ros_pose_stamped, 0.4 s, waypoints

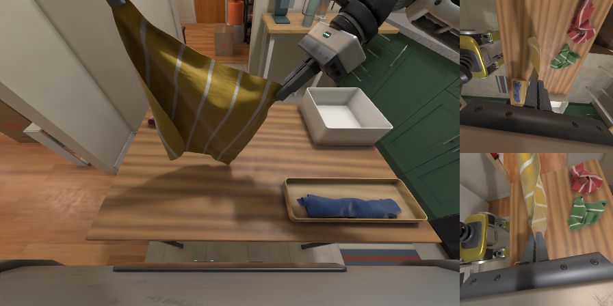R 404 -110 1152, -12 63 -77, 99 8 -8, 2. L 402 153 1299, 1 -21 -98, 99 -13 4, 2. Base. Head 0 54. Camera 112 0 1339, 58 0 -81, 0 -100 0
right_pose: {position: {x: 0.4040, y: -0.1097, z: 1.1516}, orientation: {x: -0.647, y: -0.681, z: -0.201, w: 0.277}}
right_gripper: {position: 0.0018}
left_pose: {position: {x: 0.4024, y: 0.1527, z: 1.2987}, orientation: {x: 0.750, y: 0.653, z: -0.063, w: 0.082}}
left_gripper: {position: 0.0018}
base: {forward: 0.0000, left: 0.0000, turn_left: 0.000}
head: {pan: 0.000, tilt: 0.948}

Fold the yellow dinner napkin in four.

right_pose: {position: {x: 0.3982, y: -0.1182, z: 1.1908}, orientation: {x: -0.675, y: -0.691, z: -0.157, w: 0.207}}
right_gripper: {position: 0.0029}
left_pose: {position: {x: 0.3984, y: 0.1673, z: 1.2833}, orientation: {x: 0.723, y: 0.674, z: -0.104, w: 0.110}}
left_gripper: {position: 0.0030}
